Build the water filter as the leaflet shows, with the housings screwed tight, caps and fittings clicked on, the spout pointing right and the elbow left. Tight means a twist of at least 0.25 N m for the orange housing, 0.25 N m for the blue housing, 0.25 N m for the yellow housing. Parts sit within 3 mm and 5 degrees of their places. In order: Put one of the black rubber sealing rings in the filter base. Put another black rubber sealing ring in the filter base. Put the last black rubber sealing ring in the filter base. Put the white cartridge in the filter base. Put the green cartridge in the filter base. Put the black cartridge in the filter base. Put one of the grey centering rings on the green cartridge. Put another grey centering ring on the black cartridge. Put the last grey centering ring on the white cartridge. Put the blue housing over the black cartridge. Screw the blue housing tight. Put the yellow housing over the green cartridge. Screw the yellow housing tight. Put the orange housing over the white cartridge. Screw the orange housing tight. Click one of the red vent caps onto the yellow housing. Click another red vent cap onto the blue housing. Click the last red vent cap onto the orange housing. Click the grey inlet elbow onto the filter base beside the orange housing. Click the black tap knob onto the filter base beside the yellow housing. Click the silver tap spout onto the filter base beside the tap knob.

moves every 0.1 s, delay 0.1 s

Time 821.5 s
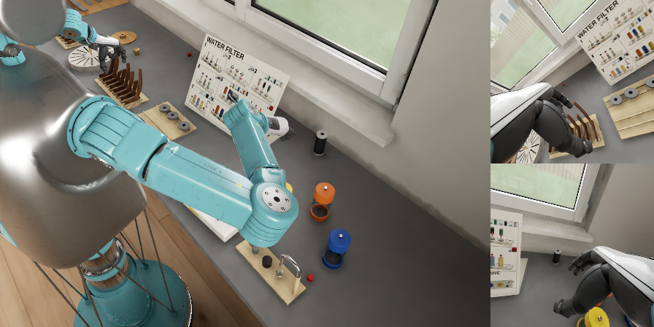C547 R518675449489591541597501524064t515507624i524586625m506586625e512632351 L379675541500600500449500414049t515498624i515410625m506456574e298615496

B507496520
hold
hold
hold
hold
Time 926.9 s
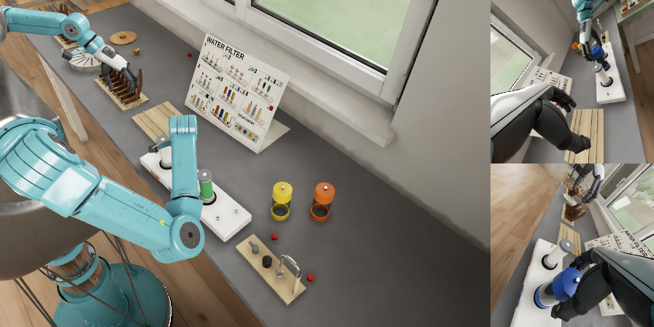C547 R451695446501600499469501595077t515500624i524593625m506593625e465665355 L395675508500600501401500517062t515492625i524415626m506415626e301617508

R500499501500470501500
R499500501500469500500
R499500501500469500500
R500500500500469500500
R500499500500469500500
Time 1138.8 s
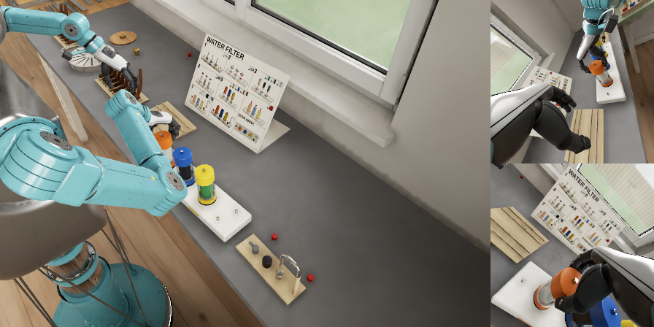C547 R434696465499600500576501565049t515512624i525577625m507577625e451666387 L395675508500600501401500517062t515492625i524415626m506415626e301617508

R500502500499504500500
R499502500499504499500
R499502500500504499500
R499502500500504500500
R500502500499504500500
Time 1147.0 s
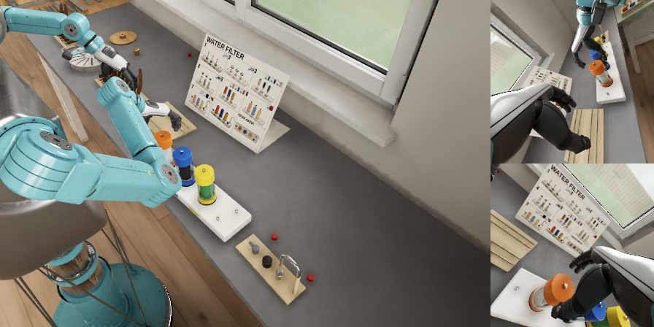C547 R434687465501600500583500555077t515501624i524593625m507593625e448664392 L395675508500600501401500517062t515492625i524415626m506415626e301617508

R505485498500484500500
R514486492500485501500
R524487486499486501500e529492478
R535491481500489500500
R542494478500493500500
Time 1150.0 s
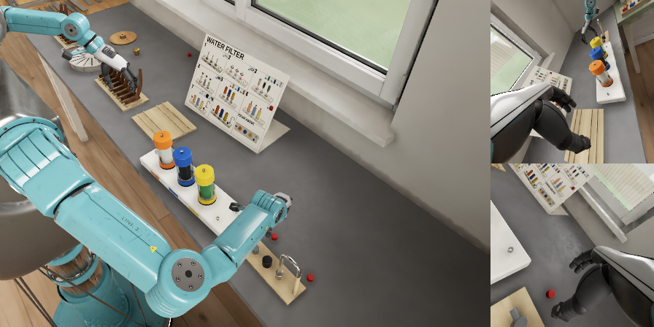C547 R522712397500600500550500587077t515501624i524593625m507593625e473642319 L395675508500600501401500517062t515492625i524415626m506415626e301617508

hold
hold
R500503500t500506500i500494500m500494500
R500506500t500512500i500489500m500489500
R500509500t500513500i500488500m500488500
R500511500t500512500i500488500m500488500
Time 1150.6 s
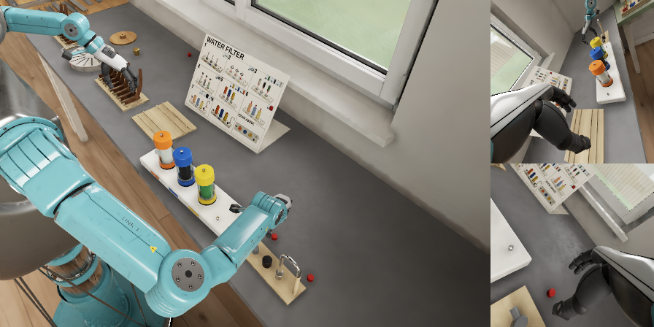C547 R522713397500600500550500587071t515504624i524590625m507589625e473643319 L395675508500600501401500517062t515492625i524415626m506415626e301617508

R500512500t500511500i500488500m500488500
R500513501t500510500i500493500m500495500
R500513500t500502500i500495500m500495500
R500512500t500502500i500497500m500497500
R500511500i499499500m500499500
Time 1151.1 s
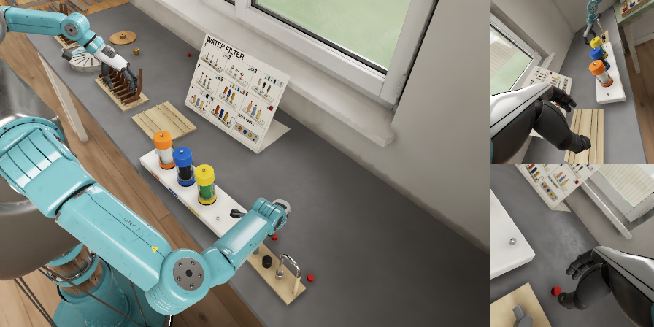C547 R522719397500600500550500587036t515521624i524573625m507573625e472646322 L395675508500600501401500517062t515492625i524415626m506415626e301617508

R500509500t501509499i499495499m500496499
R501507500t501500500i500499500m500499500
R500505500t500506499i500496499m500496499
Rt500498500i500501500m500501500
R500501500
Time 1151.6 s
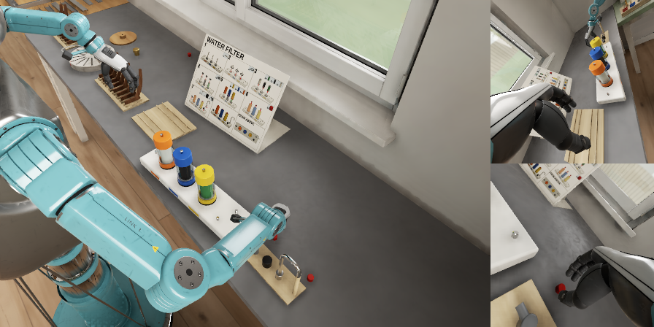C547 R522724397500600500550500587029t516525624i524569625m506569625e471649323 L395675508500600501401500517062t515492625i524415626m506415626e301617508

hold
hold
hold
R500501500
R500503500
R500505500
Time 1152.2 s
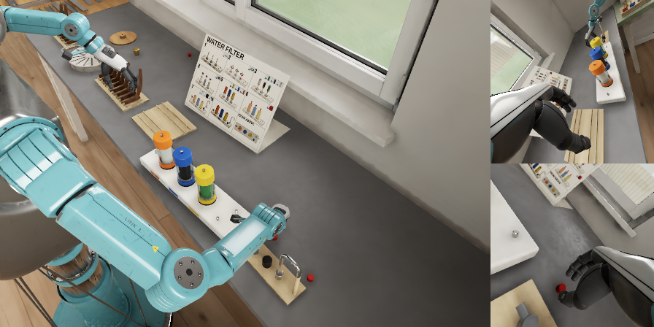C547 R522724397500600500550500587031t515524624i524569625m507570625e471649323 L395675508500600501401500517062t515492625i524415626m506415626e301617508

R500505500
R500506500
R500506500
R500506500
R500505500
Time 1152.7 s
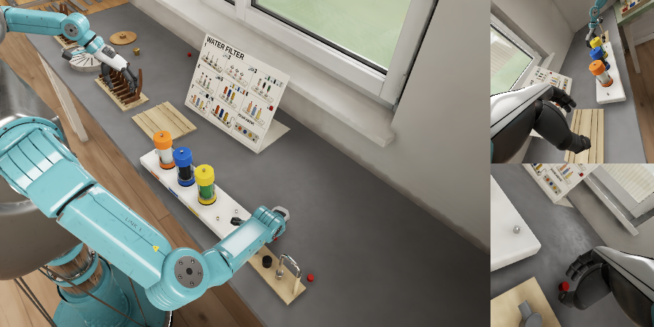C547 R522727397500600500550500587031t515524624i524569625m507570625e470650325 L395675508500600501401500517062t515492625i524415626m506415626e301617508

R500505499
hold
R500502500
hold
R500500500
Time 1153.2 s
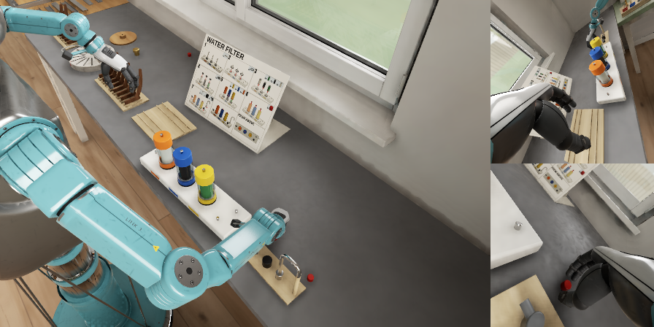C547 R523729397500600500550500587031t515524624i524569625m507570625e470651325 L395675508500600501401500517062t515492625i524415626m506415626e301617508

hold
Rm500499500
Rt500504500i500497500m500496500
hold
Ri500496500m500496500
Rt500503500i500497500m500496500
Ri500497500m500496500
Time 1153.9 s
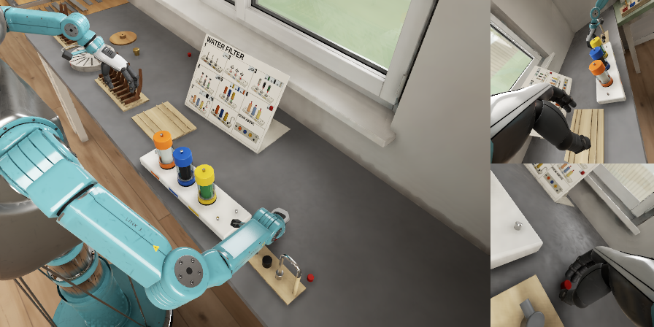C547 R523729397500600500550500587023t516527624i524566625m506566625e470651325 L395675508500600501401500517062t515492625i524415626m506415626e301617508

Rt499503500i500496500m500496500
Rt499503500m500496500
Rt500503500i500496500m500496500
Rt500503500i500496500m500496500
Rt500503500i500496500m500496500
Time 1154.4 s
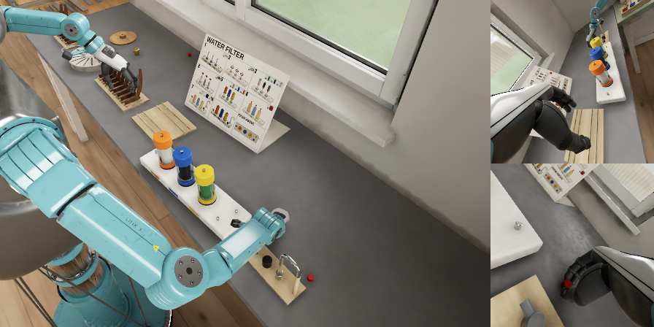C547 R523729397500600500550500587014t515531624i524561625m506560625e470651325 L395675508500600501401500517062t515492625i524415626m506415626e301617508

Rt500499500i500501500m499500500
Rt501505499i500499499m500499499
Rt501510497i499497499m500497498
Rt501513496i499495498m500495497
Rt501511497i499494498
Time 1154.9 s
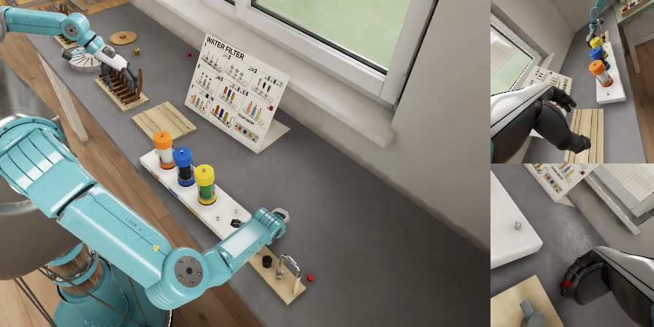C547 R523729397500600500550500587011t515533624i524560625m506558625e470651325 L395675508500600501401500517062t515492625i524415626m506415626e301617508

R500496500i499493498m500494498
R500485501
R499472501
R497460502m499495498
R495454504
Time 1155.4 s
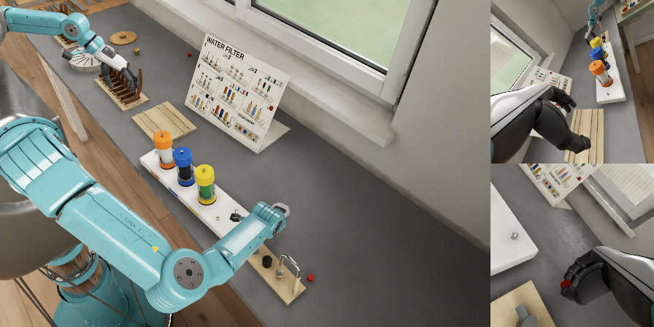C547 R522723398500600500550500587010t515533624i524559625m507557625e471648323 L395675508500600501401500517062t515492625i524415626m506415626e301617508

R494451505
R494451506
R493452507
R489453508
R484456510
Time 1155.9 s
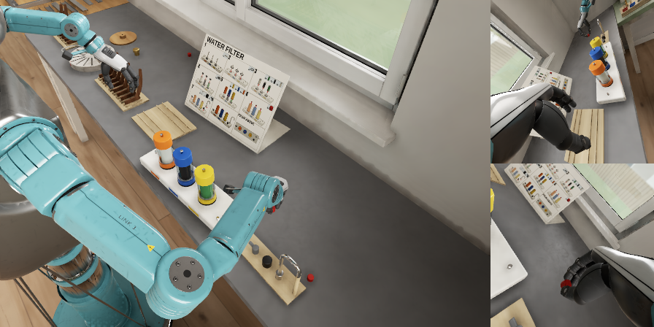C547 R519695401501600500550500587010t515533624i524559625m506557625e474637316 L395675508500600501401500517062t515492625i524415626m506415626e301617508

R478461513
R470469518
R464477521
R460488523
R458495524
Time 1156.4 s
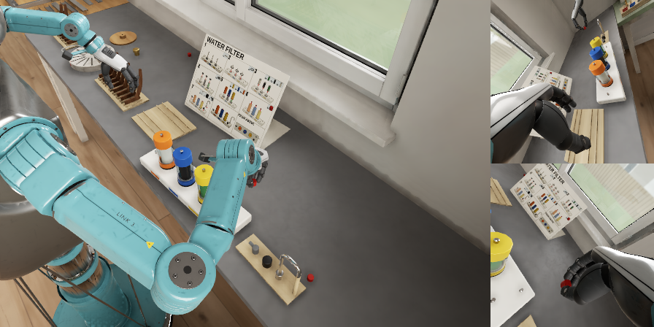C547 R506679408501600500550500587010t515533624i524559625m506557625e476632316 L395675508500600501401500517062t515492625i524415626m506415626e301617508

R458498523t500511496m500496498
R458500523
R457501523
R459503523
R465509520
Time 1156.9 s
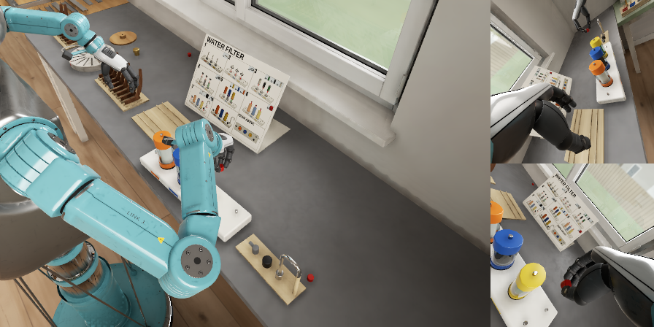C547 R481678421500600500550500587009t515534623i524559625m506558625e476644327 L395675508500600501401500517062t515492625i524415626m506415626e301617508

R473514516
R482515510
R490512506
R496507502
hold
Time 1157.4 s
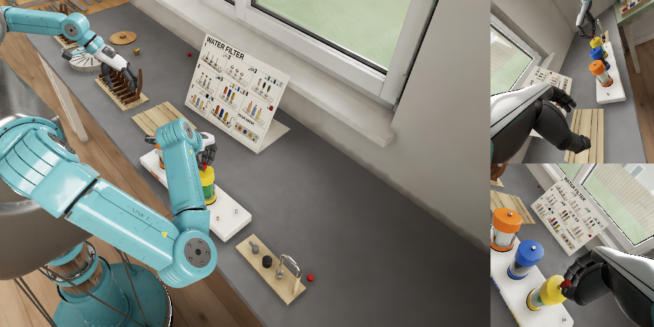C547 R471684427500600500550500587009t515534623i524559625m506558625e473653336 L395675508500600501401500517062t515492625i524415626m506415626e301617508

hold
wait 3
R500501500
R499502500
R499503500
hold
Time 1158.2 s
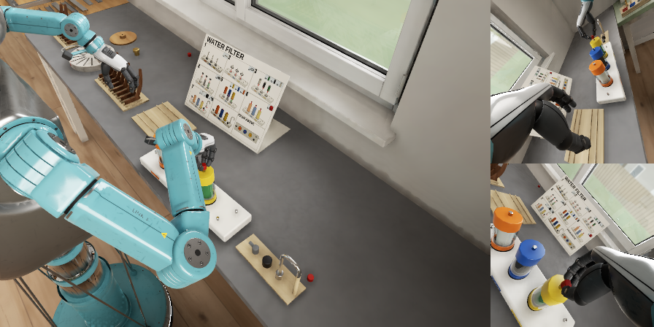C547 R470685427500600500550500587009t515534623i524559625m506558625e472654336 L395675508500600501401500517062t515492625i524415626m506415626e301617508

R500502500
R500503500t501509498
R500503500
R500503500
R500503500
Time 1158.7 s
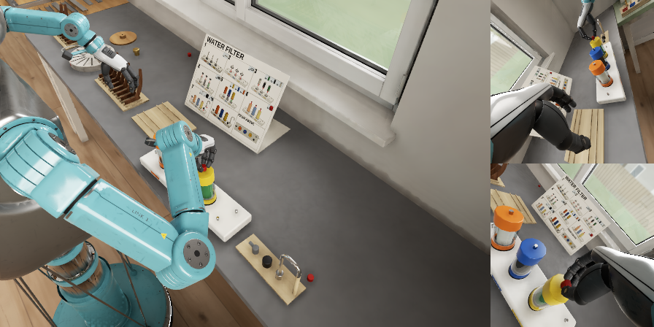C547 R470686427500600500550500587009t515534624i524559625m506557625e472654336 L395675508500600501401500517062t515492625i524415626m506415626e301617508

hold
R500502500
R500503500
hold
R500502500
